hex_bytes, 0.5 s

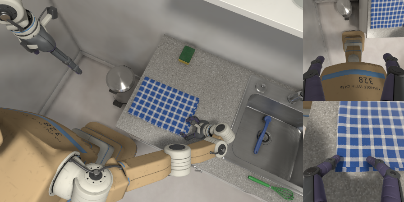R 183 1012 172, -52 82 25, 43 1 90, 57, tips 0 -37 146, 0 37 147. L -276 542 290, 0 100 0, 90 0 -43, 126, tips 0 75 146, 0 -74 147. Camera 1956, 1 96 29, 100 -1 0

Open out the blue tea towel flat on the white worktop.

7CF80C8358008008008B8800800800800800800800800800800800800000800800800800800800
